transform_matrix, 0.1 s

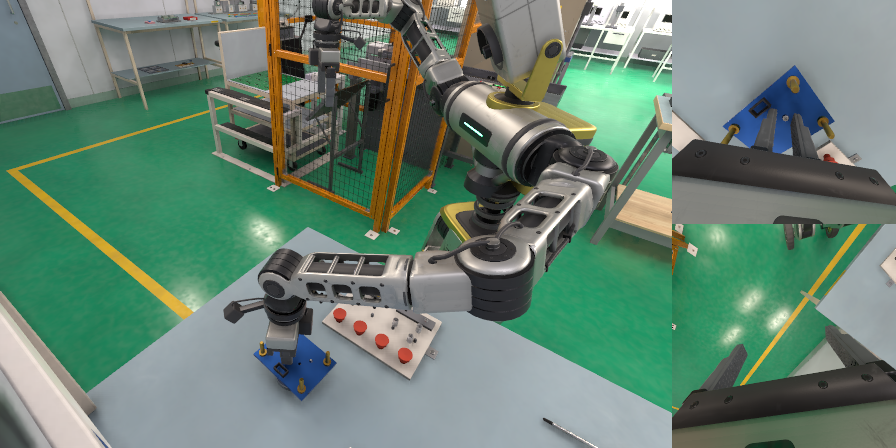R 377 -318 359, 0 0 -100, 0 100 0, 110. L 546 256 62, 0 0 -100, -25 -97 0, 21. Base. Camera 565 616 647, -20 -76 -61, -98 21 6
right matrix: -1.000 0.001 0.001 0.377 0.001 1.000 0.000 -0.318 -0.001 0.000 -1.000 0.359; gripper: 0.110
left matrix: 0.967 -0.254 -0.002 0.546 -0.254 -0.967 0.003 0.256 -0.003 -0.002 -1.000 0.062; gripper: 0.021
base: 0.000 0.000 0.000

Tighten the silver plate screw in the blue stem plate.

right matrix: -1.000 0.001 0.000 0.377 0.001 1.000 0.000 -0.318 0.000 0.000 -1.000 0.359
left matrix: 0.967 -0.256 -0.002 0.546 -0.256 -0.967 0.000 0.255 -0.002 0.000 -1.000 0.062; gripper: 0.022
